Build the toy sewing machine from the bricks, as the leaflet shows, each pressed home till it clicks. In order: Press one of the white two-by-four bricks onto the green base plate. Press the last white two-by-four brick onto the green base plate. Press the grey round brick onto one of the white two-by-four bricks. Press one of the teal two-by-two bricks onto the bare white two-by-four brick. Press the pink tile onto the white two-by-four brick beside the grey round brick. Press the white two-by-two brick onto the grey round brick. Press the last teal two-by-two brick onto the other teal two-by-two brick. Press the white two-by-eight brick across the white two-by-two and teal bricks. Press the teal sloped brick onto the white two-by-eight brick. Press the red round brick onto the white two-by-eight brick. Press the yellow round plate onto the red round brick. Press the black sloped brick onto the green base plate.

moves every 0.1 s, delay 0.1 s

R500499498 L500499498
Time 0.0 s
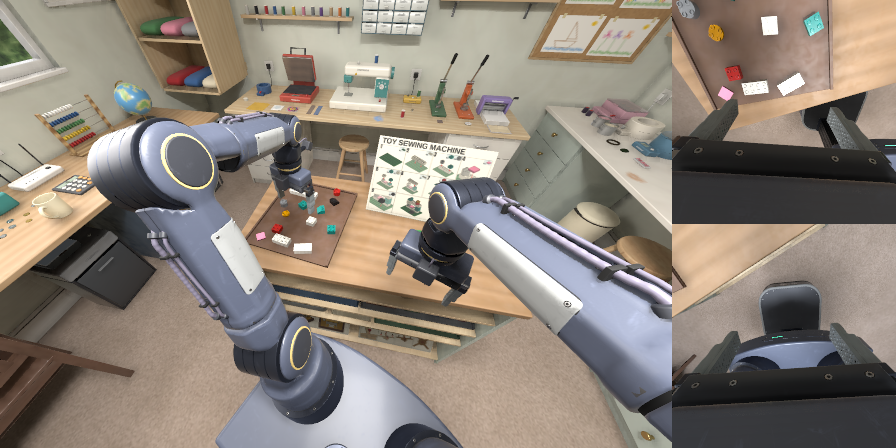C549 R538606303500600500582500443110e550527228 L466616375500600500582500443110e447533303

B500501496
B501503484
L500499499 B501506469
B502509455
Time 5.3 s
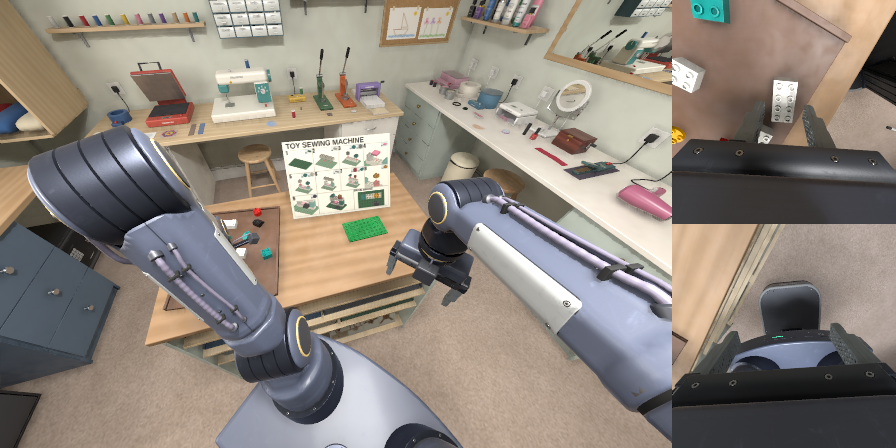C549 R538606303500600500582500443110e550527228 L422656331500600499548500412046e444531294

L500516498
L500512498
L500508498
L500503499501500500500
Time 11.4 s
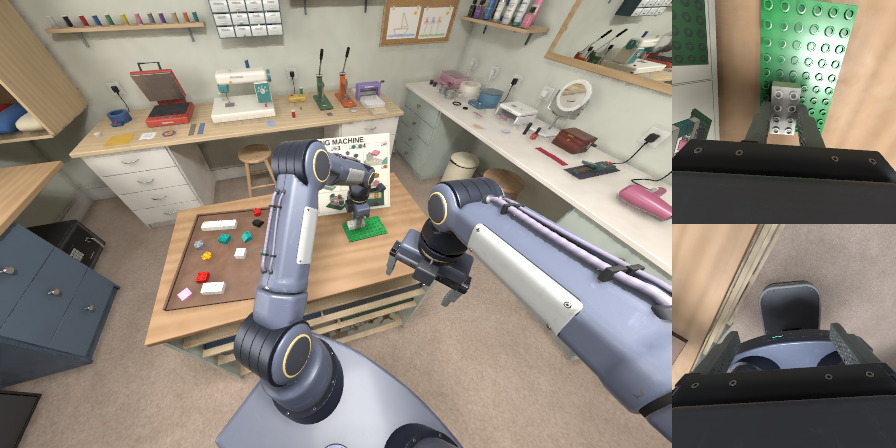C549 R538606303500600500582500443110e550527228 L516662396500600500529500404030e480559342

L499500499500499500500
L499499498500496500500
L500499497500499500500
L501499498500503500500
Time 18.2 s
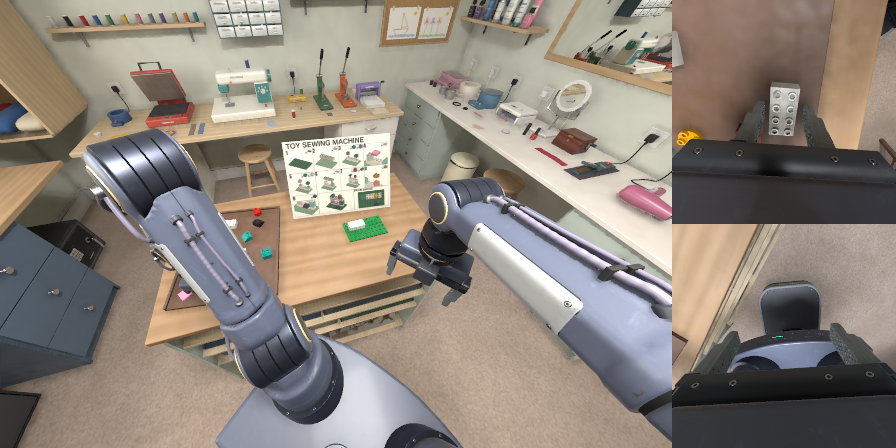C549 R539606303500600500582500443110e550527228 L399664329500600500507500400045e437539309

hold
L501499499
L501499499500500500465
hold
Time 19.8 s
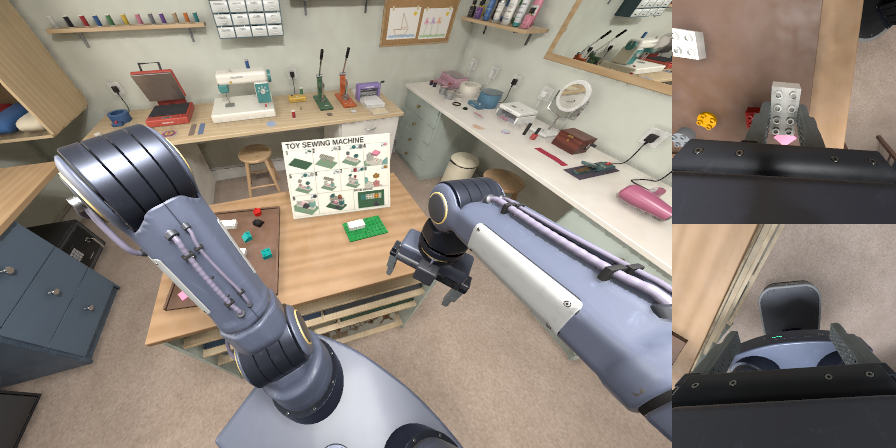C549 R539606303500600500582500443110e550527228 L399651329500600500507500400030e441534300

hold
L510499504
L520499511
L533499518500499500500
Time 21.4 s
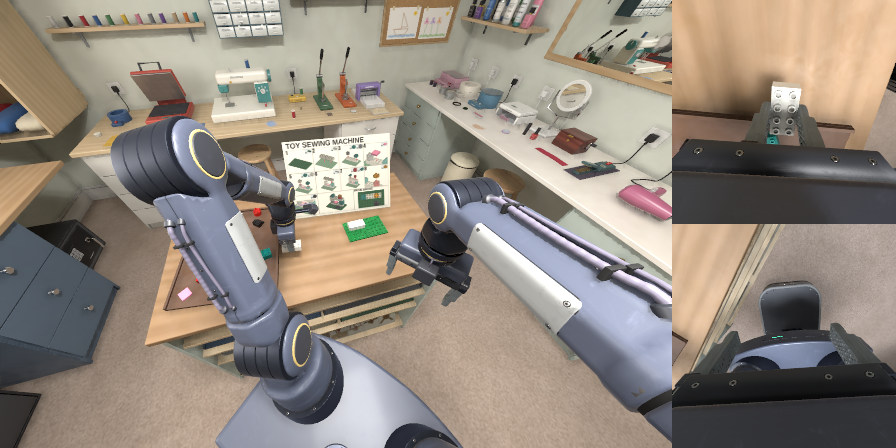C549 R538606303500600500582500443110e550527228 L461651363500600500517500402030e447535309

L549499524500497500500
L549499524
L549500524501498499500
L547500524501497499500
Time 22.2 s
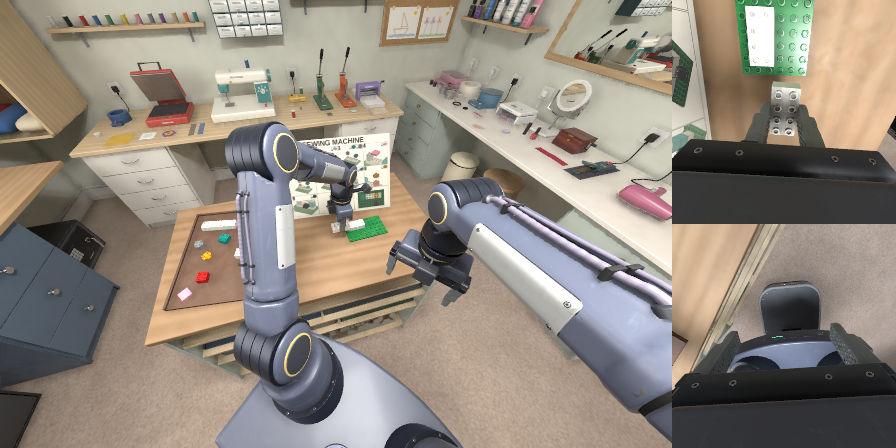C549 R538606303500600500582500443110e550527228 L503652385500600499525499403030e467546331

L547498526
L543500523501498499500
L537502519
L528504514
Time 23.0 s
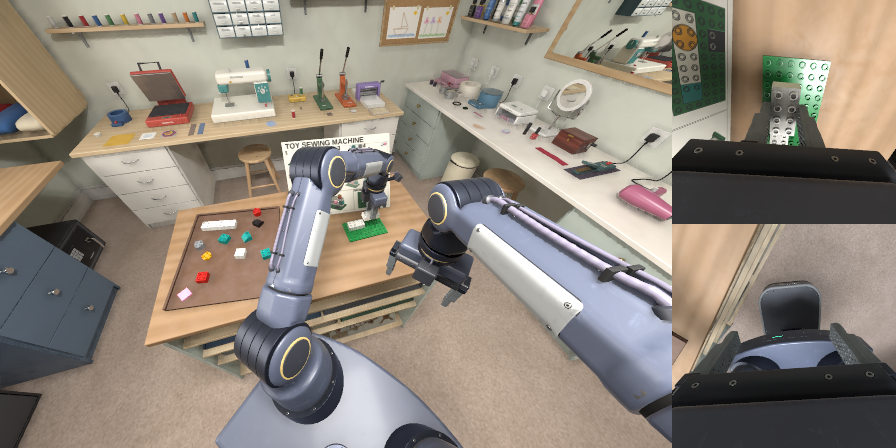C549 R538606303500600500582500443110e550527228 L531654400500600499529499404030e487562343

L503503501
L501502500
L500502499
L500501499
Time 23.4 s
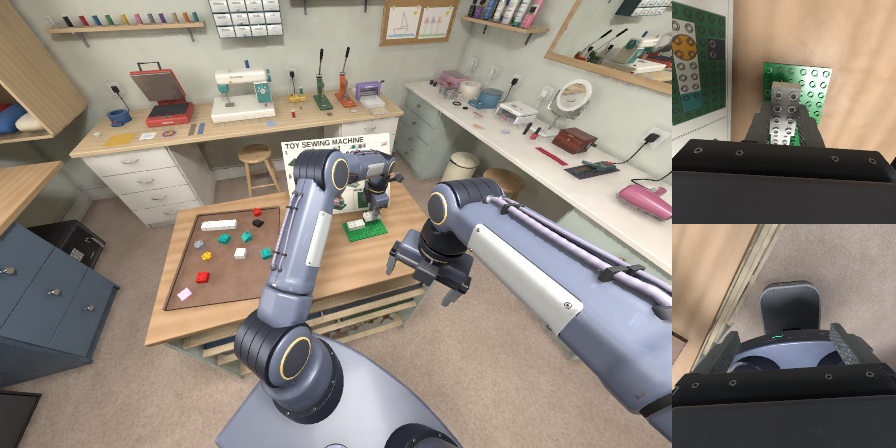C549 R538606303500600500582500443110e550527228 L532656401500600500529500404030e489564344

hold
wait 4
L499499498
hold
hold
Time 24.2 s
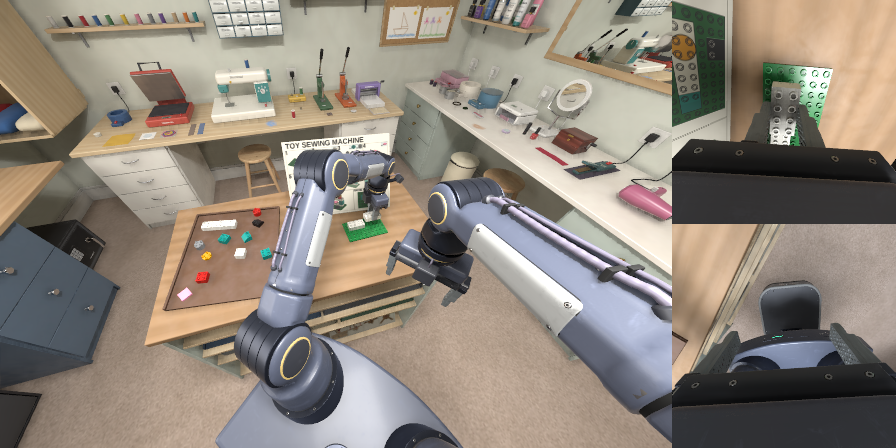C549 R538606303500600500582500443110e550527228 L532656401500600500529500404030e489565344

hold
L500506499
L500512500
L500512500
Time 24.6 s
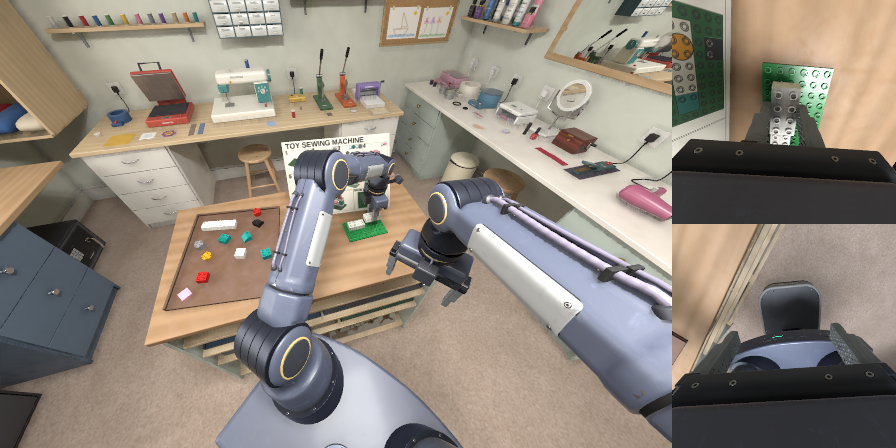C549 R538606303500600500582500443110e550527228 L532658401500600500529500404030e489565344

L500508500
L500507498
L499506498
L499504499500498500500
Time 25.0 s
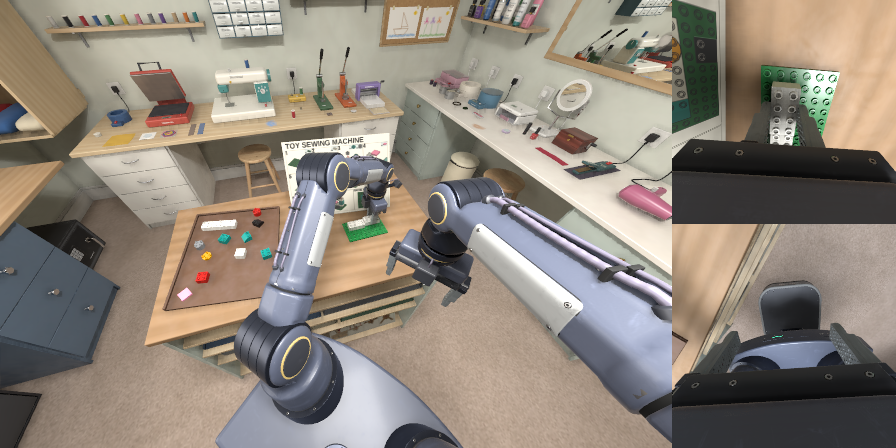C549 R538606303500600500582500443110e550527228 L532662401500600500529500404030e490567345

L500502500
L500501499501501500500
L499501498501504500500
L500501497500501500500
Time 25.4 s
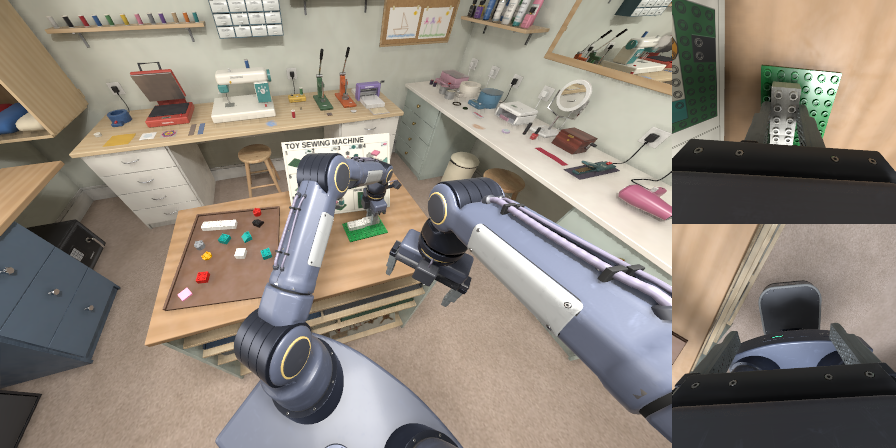C549 R538606303500600500582500443110e550527228 L532663401500600500529500404030e490568346

L500501497500497500500
L501501498500499500500
L501501499500503500500
L501503499
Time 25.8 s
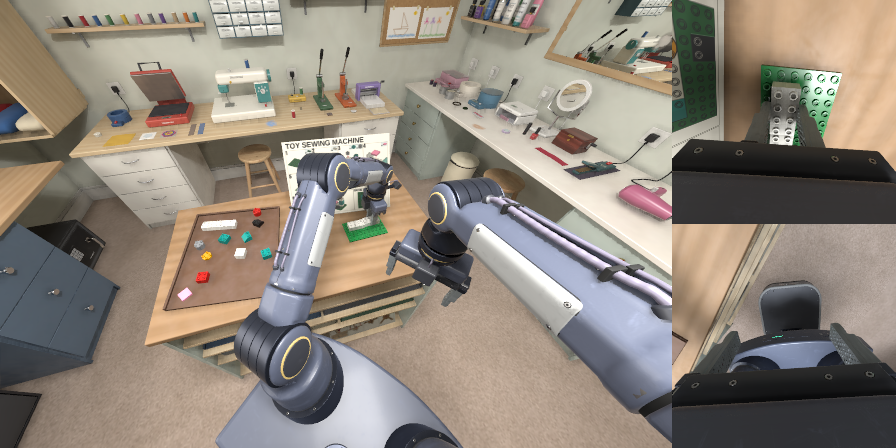C549 R538606303500600500582500443110e550527228 L532663401500600500530500404030e490567345

L500506499500500500500
L500511498500498500500
L500515498
L500517498
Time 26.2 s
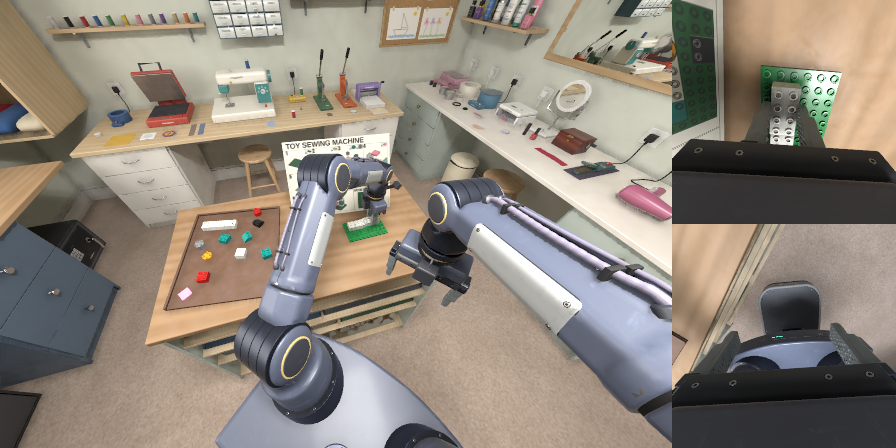C549 R538606303500600500582500443110e550527228 L532663402500600500529500404030e490568347

hold
hold
L500506498
L499498497
L499496497
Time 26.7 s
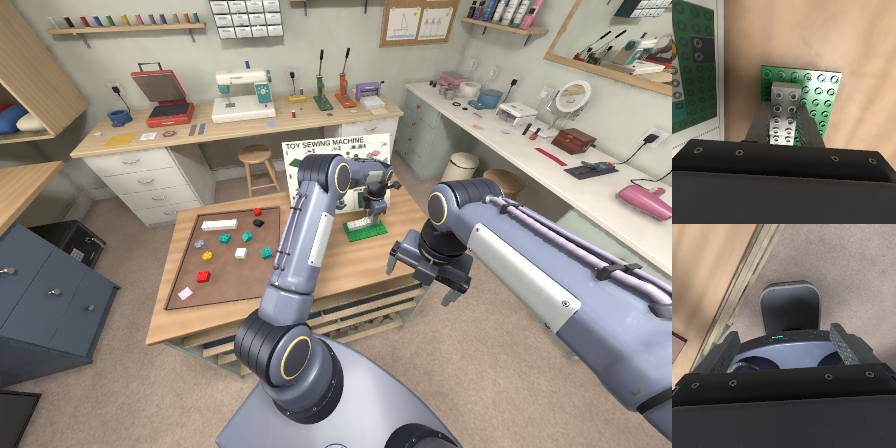C549 R538606303500600500582500443110e550527229 L532663402500600500529500404030e490568346

L500497498
L500500499500502500500
L500502499
L499501499500499500500
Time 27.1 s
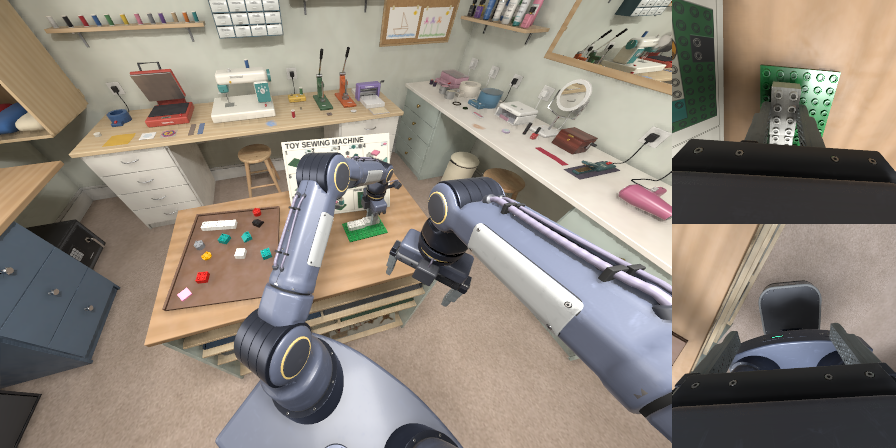C549 R538606303500600500582500443110e550527228 L532663401500600500529500404030e490567345

L499500498500496500500
L499500498500499500500
L501500498500503500500
L502500499500501500500
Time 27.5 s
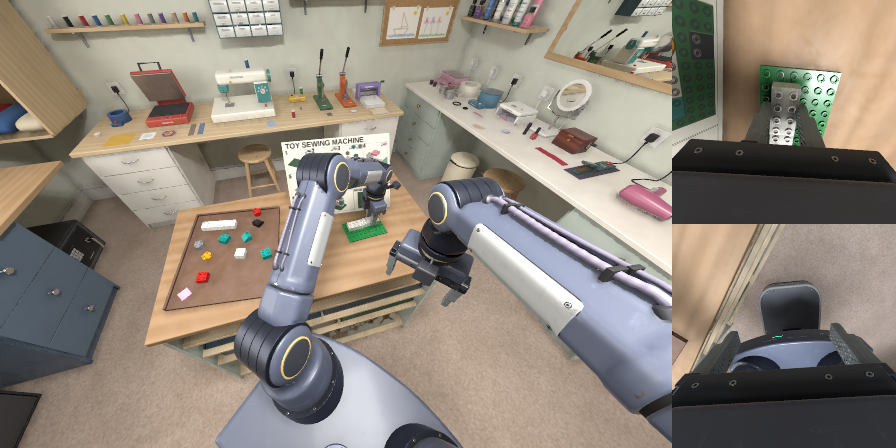C549 R538606303500600500582500443110e550527228 L531663401500600500530500405030e490567345

L502500500500497500500
L500500500501499500500
L498501500501503500500
L498502499500502500500
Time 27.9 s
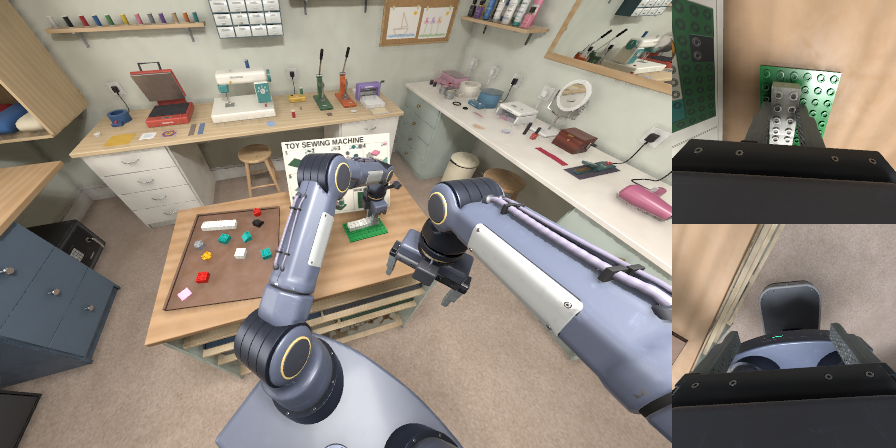C549 R538606303500600500582500443110e550527228 L532663401500600500530500405030e490568345

L500505498
L500511498500499500500
L500515498
L500516498
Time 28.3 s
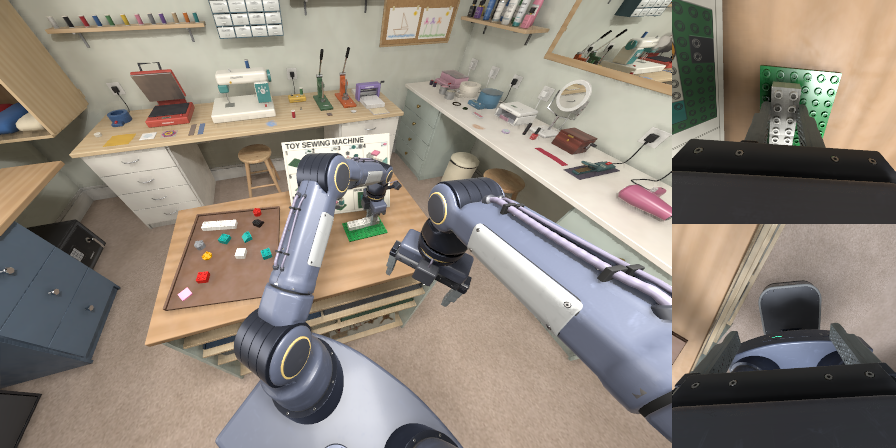C549 R538606303500600500582500443110e550527228 L532664401500600501529501404030e490568346

hold
hold
L500506498
L500500498499499500515
L500499498
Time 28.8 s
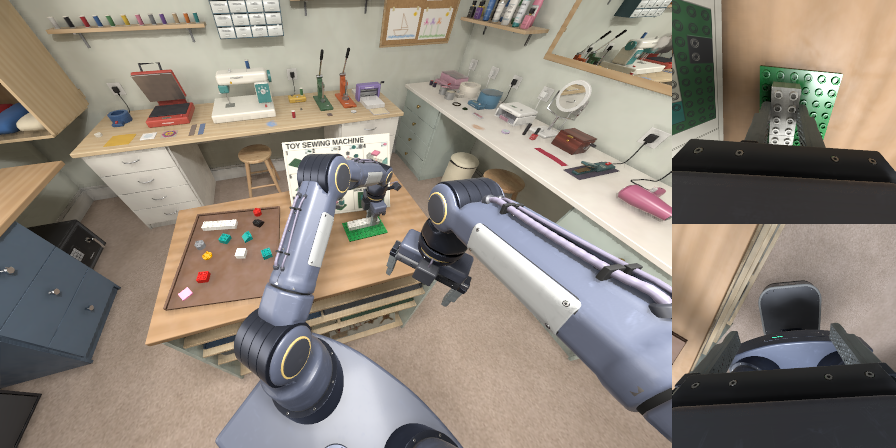C549 R538606303500600500582500443110e550527229 L532664402500600501529501404030e490568346

hold
hold
hold
hold
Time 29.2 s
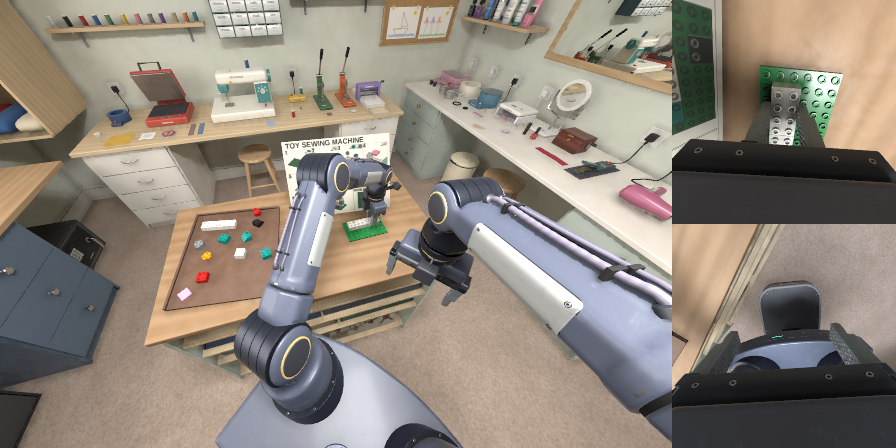C549 R538606303500600500582500443110e550527228 L532664401500600500530500404030e490568346

hold
hold
L500498499
hold
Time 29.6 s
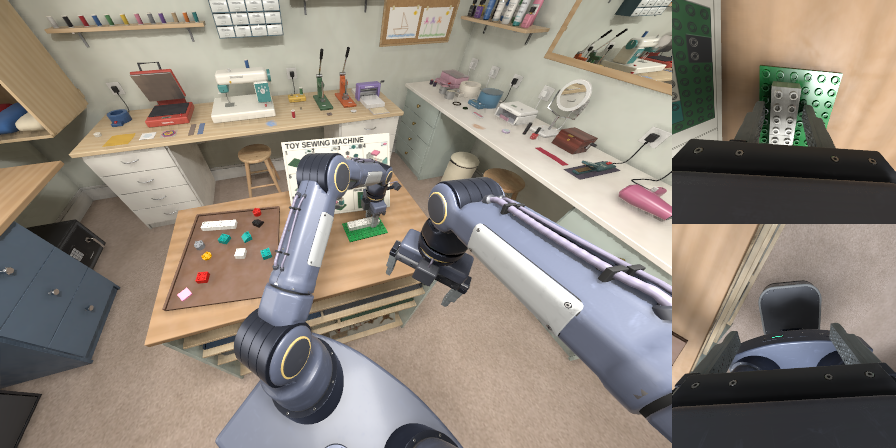C549 R538606303500600500582500443110e550527228 L532664401500600500530500404045e490568346

hold
hold
L499490499
L496481498
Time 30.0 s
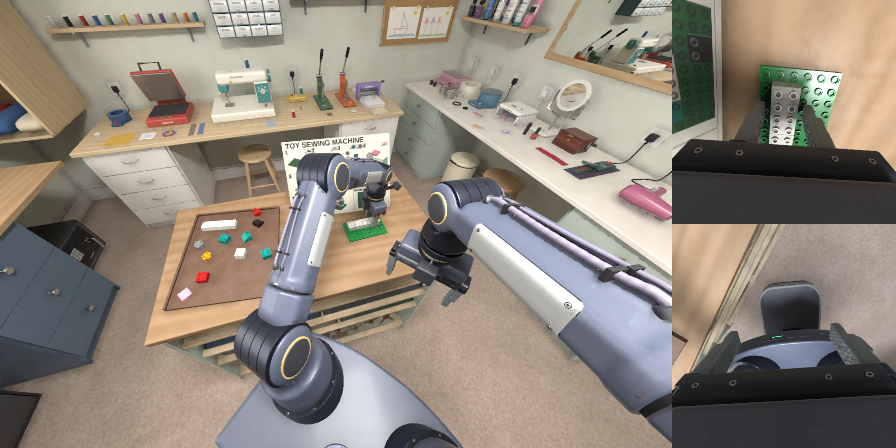C549 R538606303500600500582500443110e550527228 L531664401500600500530500404045e490568346

L482475495
L466476492
L453484491500501500500
L448492490
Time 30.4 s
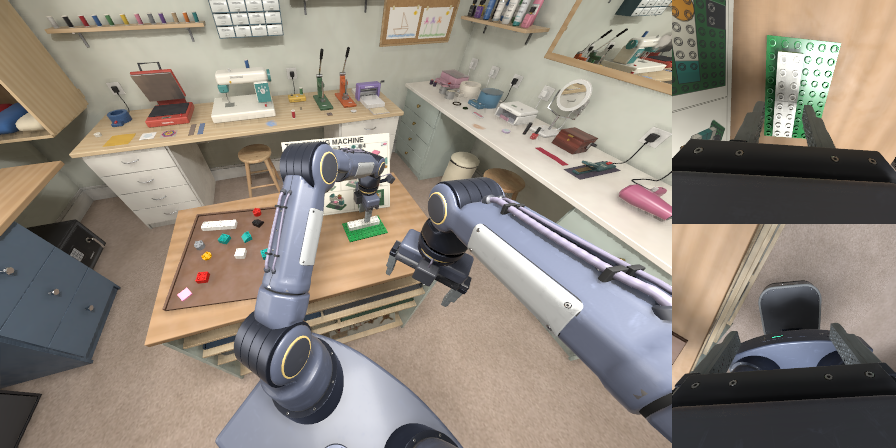C549 R538606303500600500582500443110e550527228 L521654399500600500529500404045e483560342

L448497489
L450499490500501501500
L449500489500502501500
L449499488
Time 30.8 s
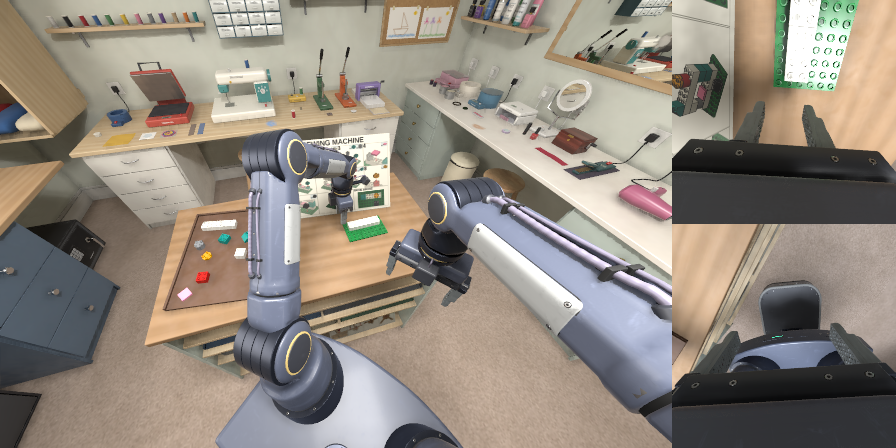C549 R538606303500600500582500443110e550527228 L499653395500600500528500404045e470552337

L447498488500501500500
L448497488500501500500
L448497488499502500500
L447497488
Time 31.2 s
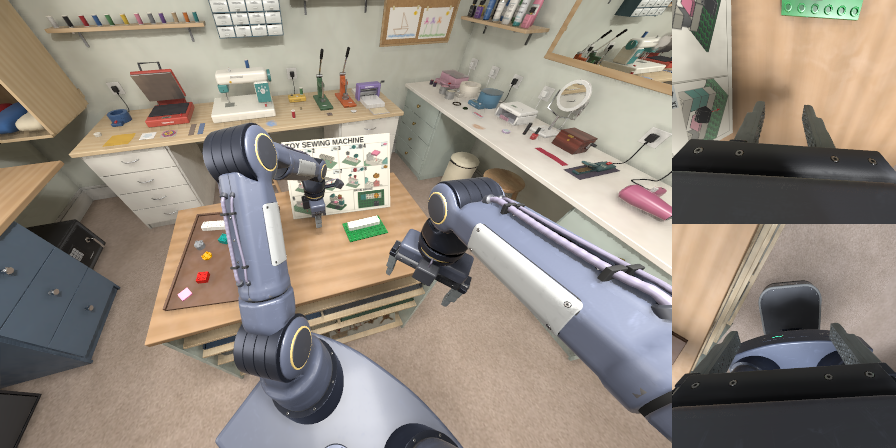C549 R538606303500600500582500443110e550527228 L476653390500600500526500403045e458547331

L446498488500501500500
L446498489500501501500
L447499490500502501500
L449499491
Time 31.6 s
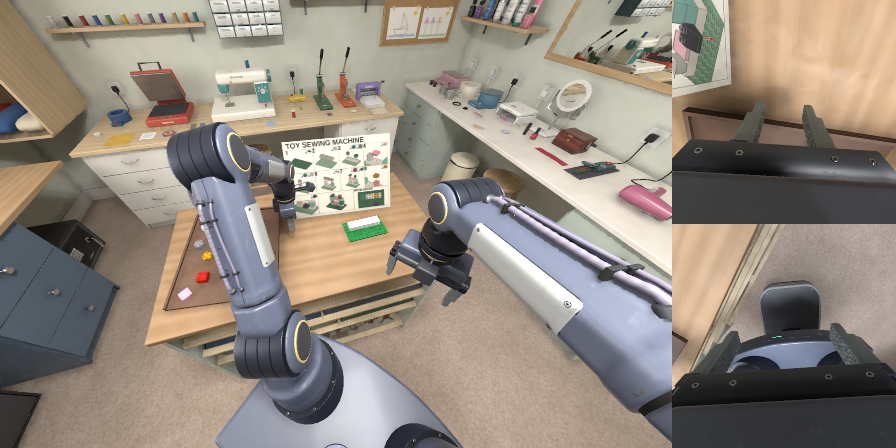C549 R538606303500600500582500443110e550527228 L453652386500600500523500403045e449545325

L448499490500501500500
L448498488500501500500
L449497488500502500500
L448496488
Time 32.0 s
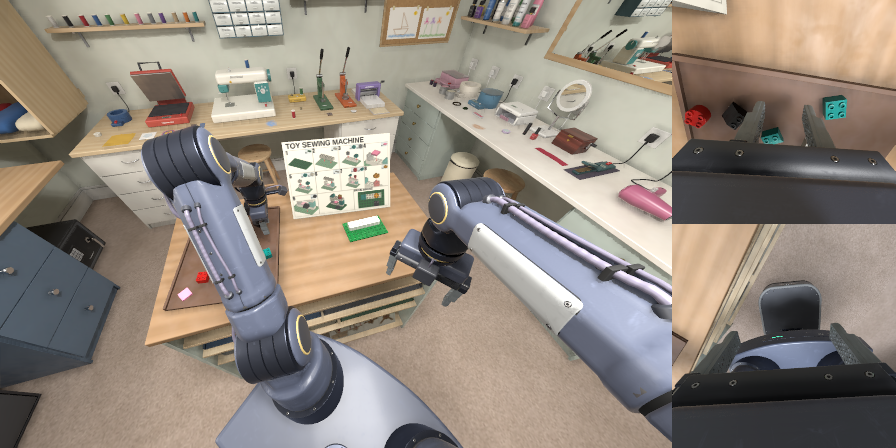C549 R539606303500600500582500443110e550527228 L430652382500600499521499402045e442544322

L448498489500501500500
L446499489500501500500
L447500489501501501500
L447499488501501501500
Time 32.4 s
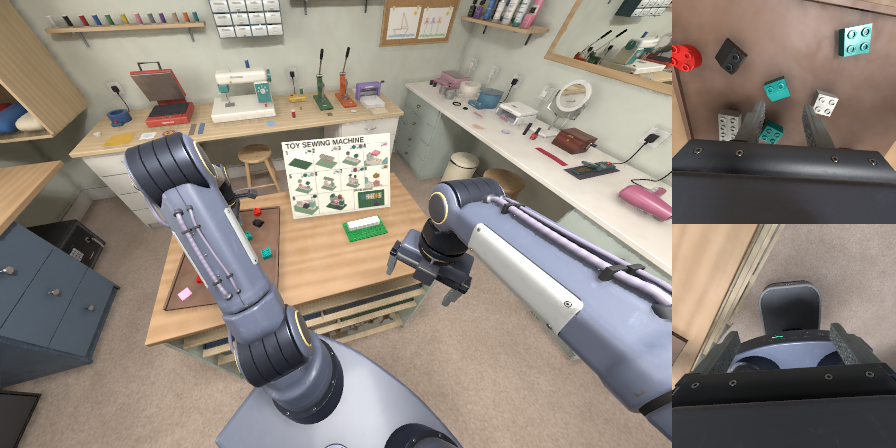C549 R539606303500600500582500443110e550527228 L407652377500600500519499402045e435546320

L450498489500501500500
L450498490500501500500
L451500490
L456502490500501501500
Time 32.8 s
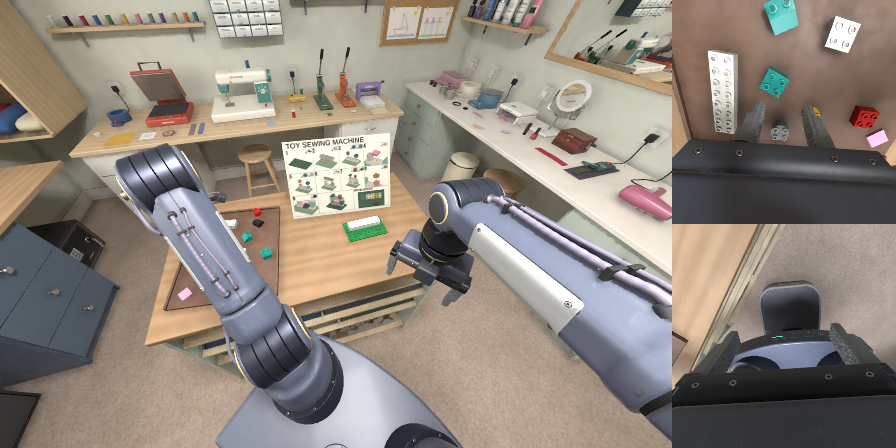C549 R539606303500600500582500443110e550527228 L385652373501600500518500402045e428551321

L467504492
L479505495
L489506496
L495506497
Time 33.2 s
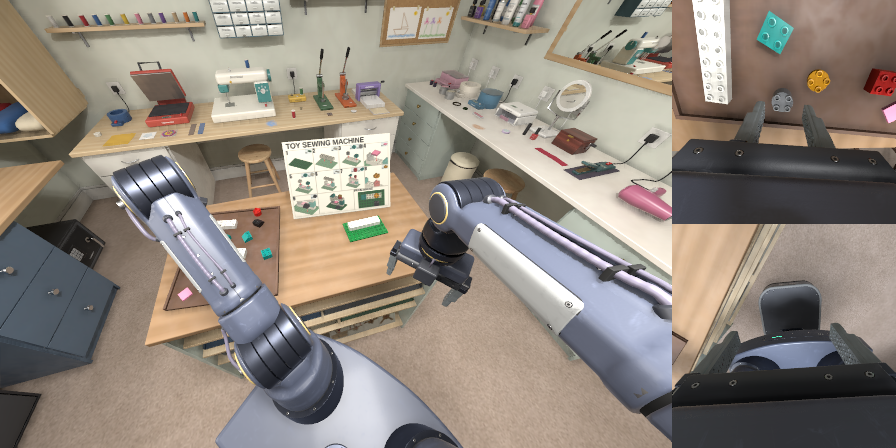C549 R539606303500600500582500443110e551527228 L372654371500600499517499401045e422557322

hold
hold
hold
hold
L501506500500501500500
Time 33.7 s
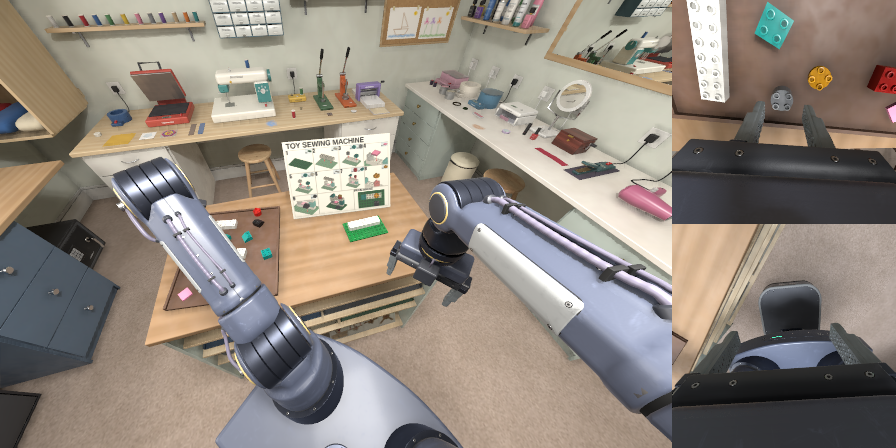C549 R539606303500600500582500443110e551527228 L371655370500600500517500401045e421558323

L501513501
L500516501500501500500
L500516500
L501513499
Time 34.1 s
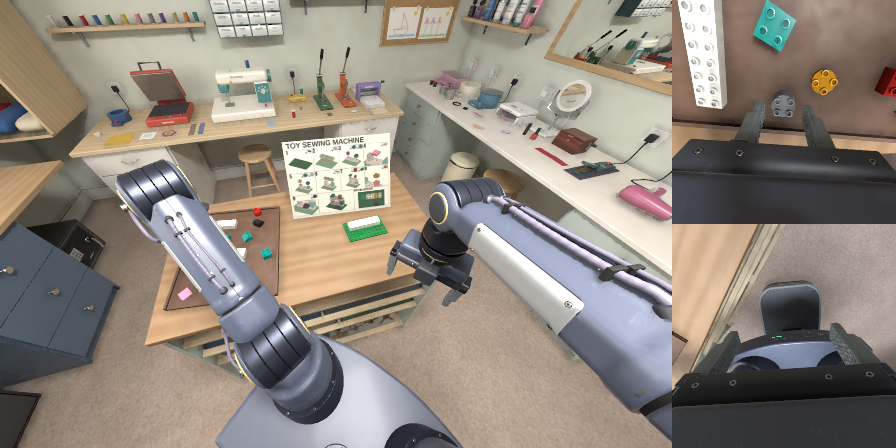C549 R539606303500600500582500443110e551527228 L371660371500600499516499401045e420560324

L501508499
hold
hold
L500499499501500500460
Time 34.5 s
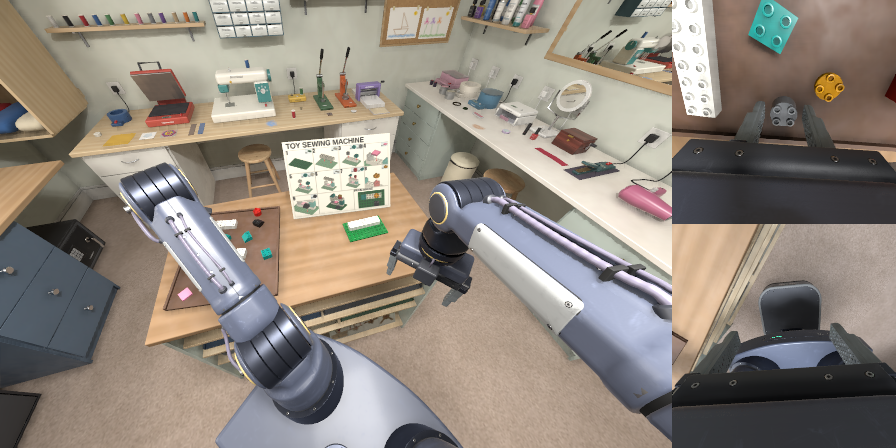C549 R539606303500600500582500443110e551527228 L372664371500600499515499401045e419562325

L500499499501500500460
L500499499500500500460
hold
L501499499500500500460
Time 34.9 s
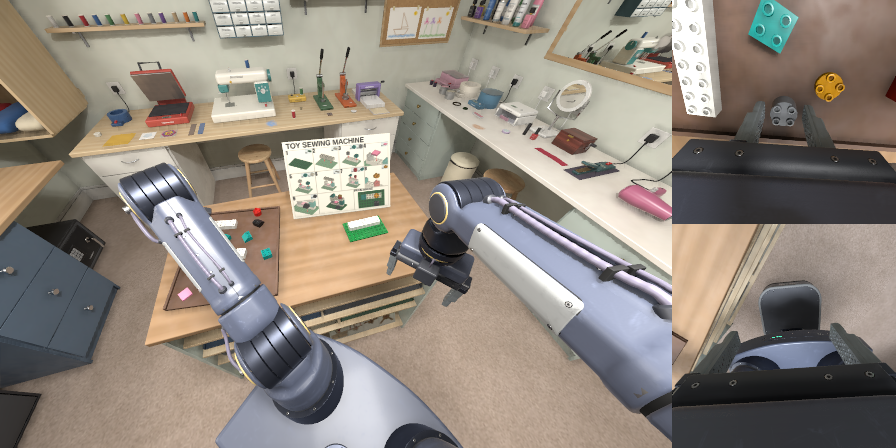C549 R539606303500600500582500443110e551527228 L371664371500600500516500401040e419562325

hold
hold
hold
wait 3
L501490499
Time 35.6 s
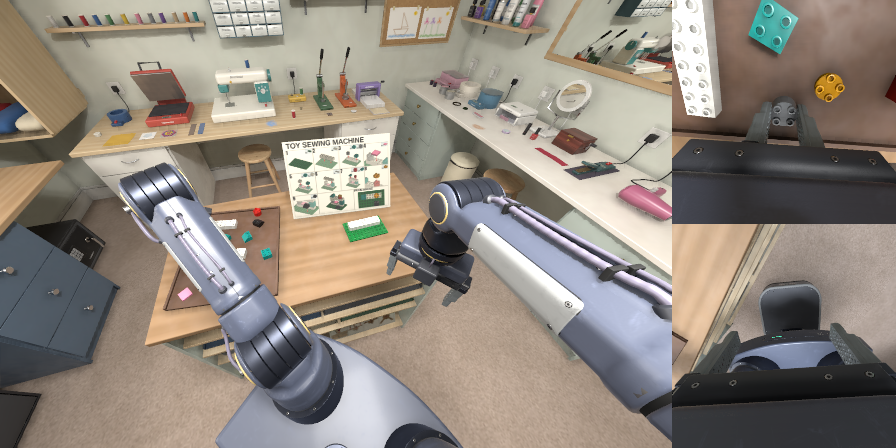C549 R539606303500600500582500443110e551527228 L372664371500600500516500401029e419562325

L501480499
L501471498
L500469498
L500479499
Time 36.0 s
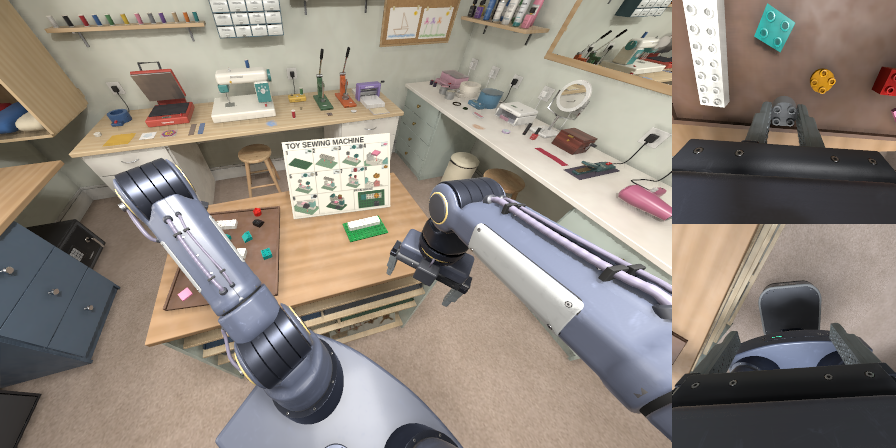C549 R539606303500600500582500443110e551527228 L372656371500600500516500401029e420559323

L501492499
hold
hold
L511499500
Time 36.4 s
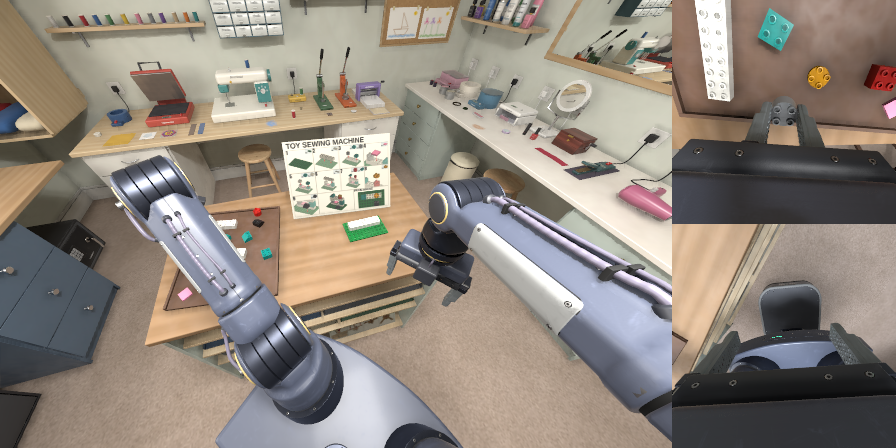C549 R539606303500600500582500443110e551527228 L372652371500600500516500401029e421557322

L523498503
L538497506500499500500
L548498507
L555499508500499500500
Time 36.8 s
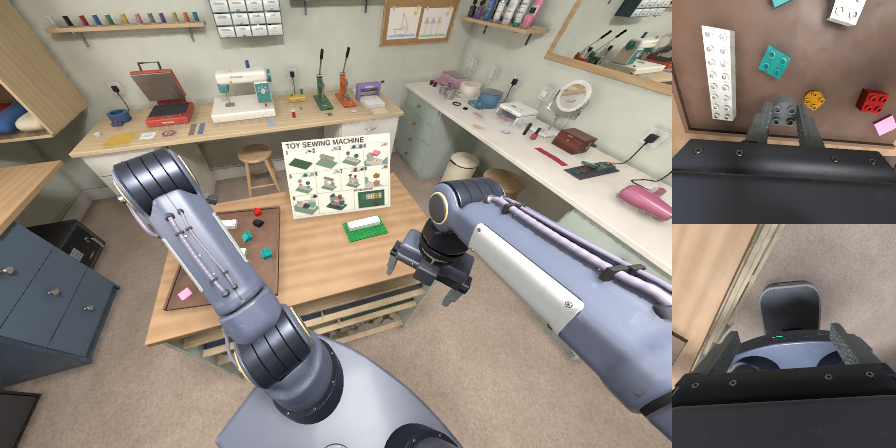C549 R539606303500600500582500443110e551527228 L384652373500600500516500401029e425553321

L556500508500498500500
L555499507
L553498507500499500500
L553499509500498499500
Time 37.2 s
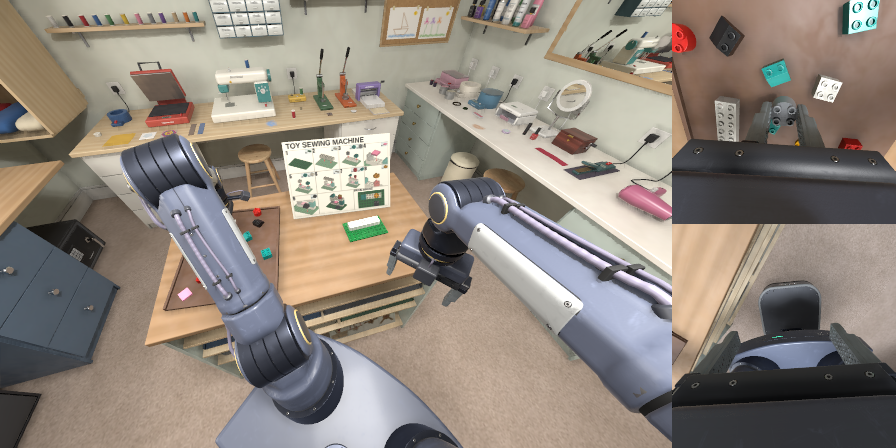C549 R539606303500600500582500443110e550527228 L407652377500600500518500402029e434547320

L554500511
L554500509500498500500
L556500508
L555498508500498500500
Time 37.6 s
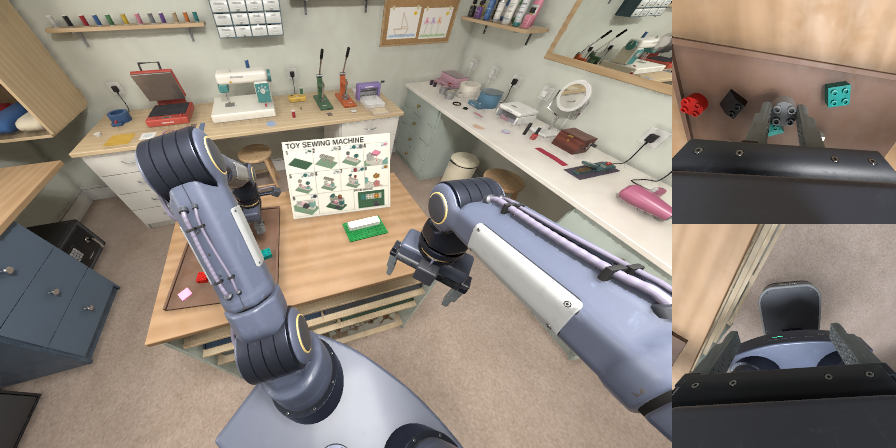C549 R539606303500600500582500443110e550527228 L431652381500600500521500402029e440544321

L555498508
L555498507500499499500
L554499507500498499500
L556499508
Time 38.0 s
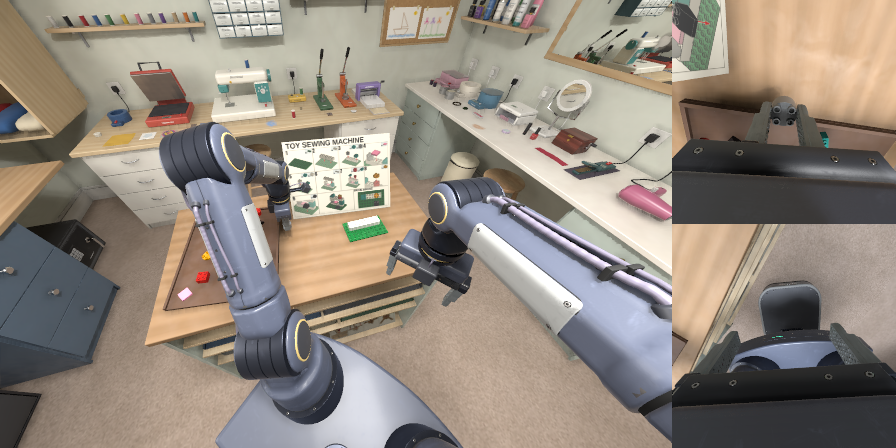C549 R538606303500600500582500443110e550527228 L455652385500600499524499403029e447544324

L556498509501498500500
L554499508
L555500508500499500500
L556500509500498500500
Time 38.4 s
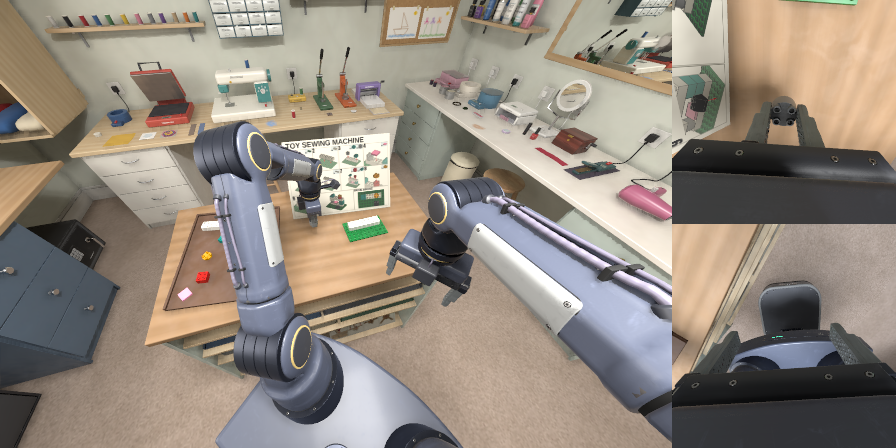C549 R538606303500600500582500443110e550527228 L478652389500600500526500403029e456546329

L556499509
L552500508
L546502506500499499500
L534503504
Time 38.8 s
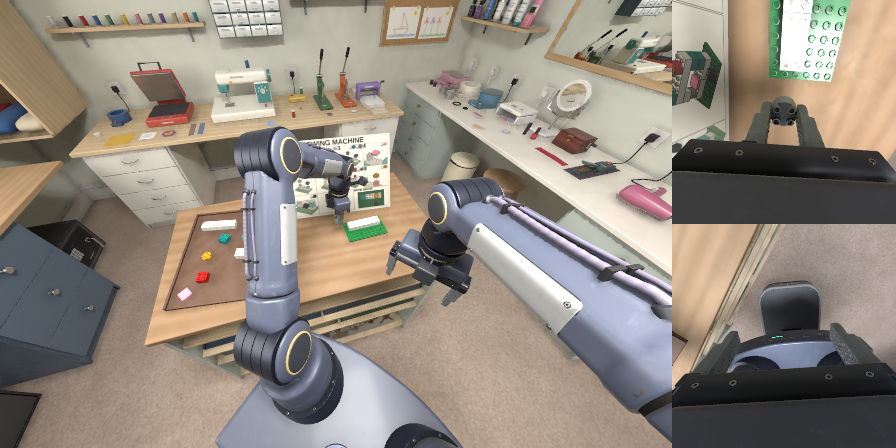C549 R538606303500600500582500443110e550527228 L501652393500600500528500404029e467550335

L524504503
L516505502
L511506502501500500500
L506505500
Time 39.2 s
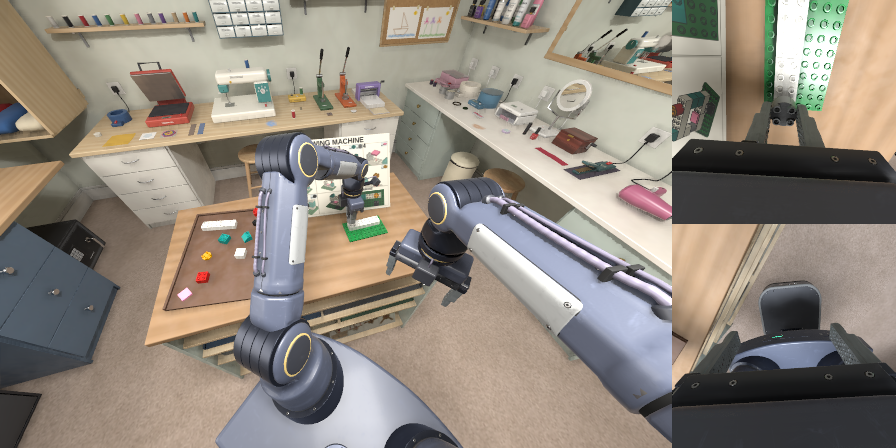C549 R538606303500600500582500443110e550527228 L511655395500600499529499404029e474554339

L502504499
L500503498
L500503499
hold
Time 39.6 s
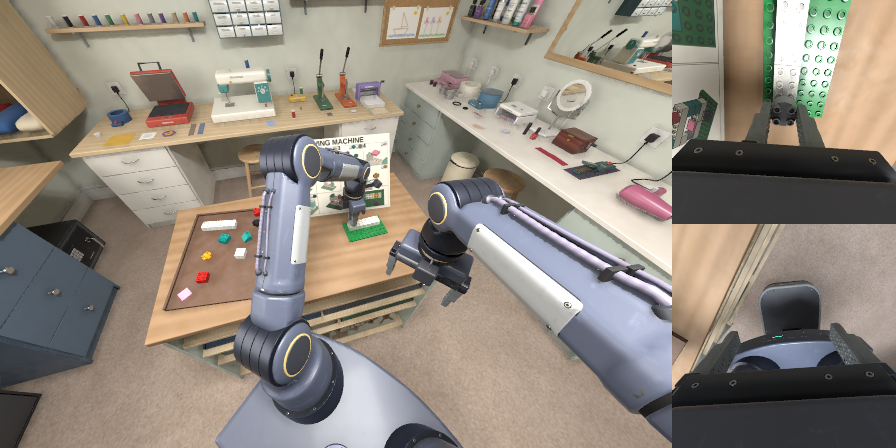C549 R538606303500600500582500443110e550527228 L512657395500600500529500404029e476555340

hold
hold
L500502499
L500505499
L500505499500501500500
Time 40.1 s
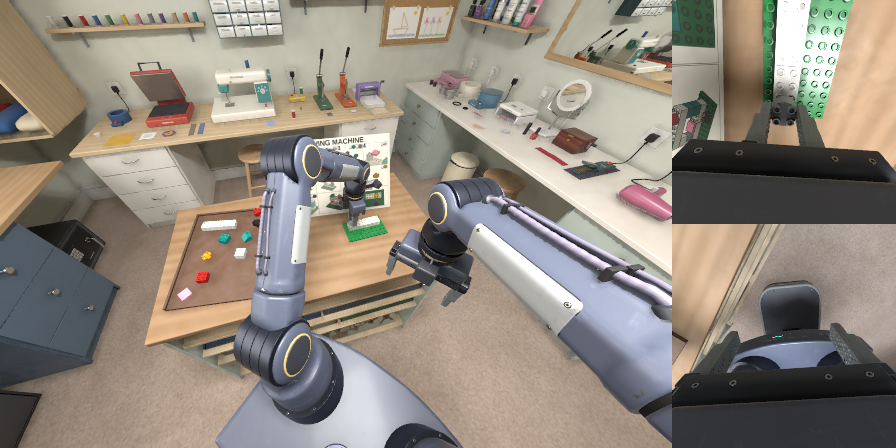C549 R538606303500600500582500443110e550527228 L512658395500600500529500404029e476556340

L500502500
L500500499500499500500
L499501498500497500500
L500501497500499500500
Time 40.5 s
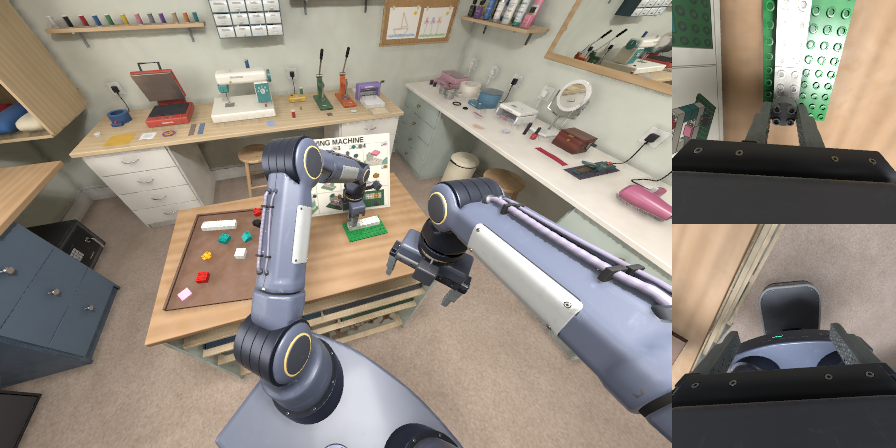C549 R538606303500600500582500443110e550527228 L512659395500600500528500404029e476557341

L501501496500503501500
L501501497500501501500
L501501499500497500500
L501503499
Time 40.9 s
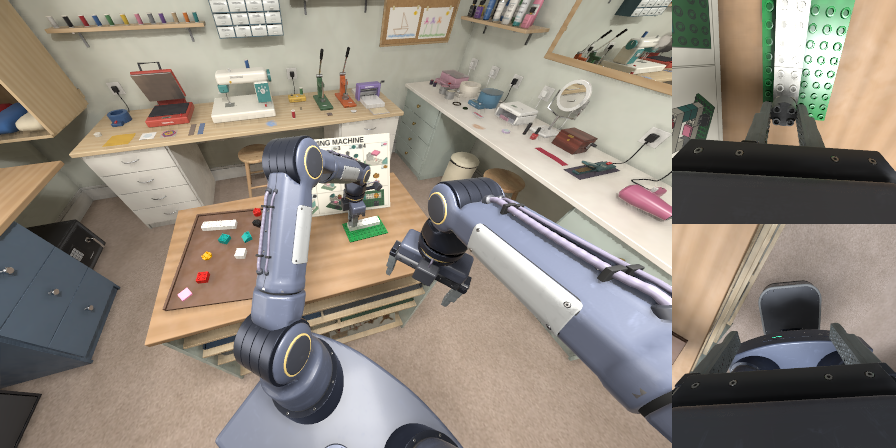C549 R538606303500600500582500443110e550527228 L512659395500600500528500404029e476557341

L500506499500501500500
L500509499
L500511499
L500512499
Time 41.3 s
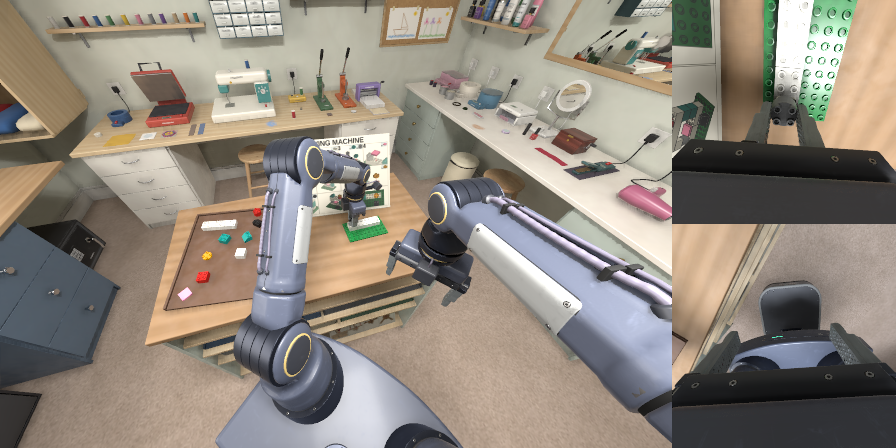C549 R538606303500600500582500443110e550527228 L513659396500600500529500404029e477557342

hold
hold
L500504498
L500498498
L500497498
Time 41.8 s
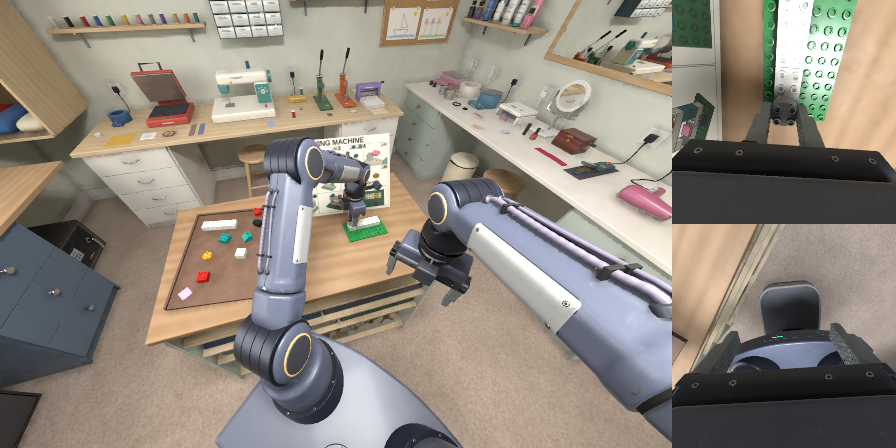C549 R538606303500600500582500443110e550527228 L513659396500600499529499404029e477557342

L500498498
L500500499500499500500
L500501500500498500500
L499500499500501500500
